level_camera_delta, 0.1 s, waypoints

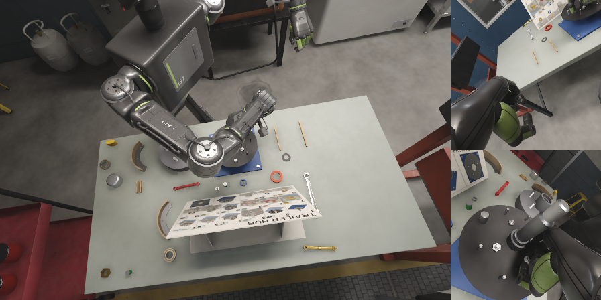R -43 839 424, 2 100 -1, -100 2 -10, 6, tips 18 31 106, 18 62 107, 6 43 72, -10 40 63, -21 40 57. L 208 746 781, 1 100 0, -27 0 96, 8, tips 18 -30 106, 18 -63 108, 7 -43 74, -10 -40 66, -22 -39 60. Base. Camera 1761, -10 91 40, 99 11 0

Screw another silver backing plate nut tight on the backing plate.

R500500500499489500494t500506498i500496499m500500502r499500502l500499502 L500500499500500500499t500499499i500501500m500500500r500500500l500500499 B500500500
